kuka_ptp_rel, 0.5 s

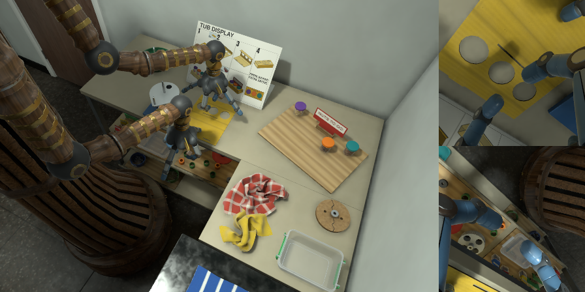R joints -57 -6 26 87 1 -88 -107, 423 -82 11, -8 -8 -99, -73 68 0, 39, tips 0 -29 163, 146 0 157, 0 29 162, -149 0 155. L joints -60 28 78 74 -25 -85 35, 608 113 69, -6 -7 -100, -68 -73 9, 40, tips 0 30 163, 143 0 160, 0 -29 163, -146 0 157. Torso joints 704. Base. Camera 348 -776 1099, 18 53 -83, 96 -29 3

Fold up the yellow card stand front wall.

R: PTP_REL {A1 0.20, A2 -3.57, A3 -0.89, A4 2.56, A5 1.55, A6 0.66, A7 0.63}
R: GRIP(39.5)
R: SET_ring({ring_x 3.2, ring_y 0.0, ring_z 2.6})
L: PTP_REL {A1 0.07, A2 0.03, A3 -0.03, A4 -0.06, A5 -0.03, A6 0.02, A7 -0.01}
